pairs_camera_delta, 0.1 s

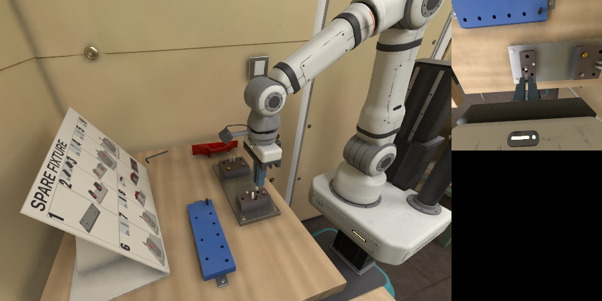R 87 77 574, 3 85 53, -32 -49 81, 5. Camera 473, -2 -85 -53

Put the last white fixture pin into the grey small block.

position x=+0 y=+4 z=+2 grip=-5
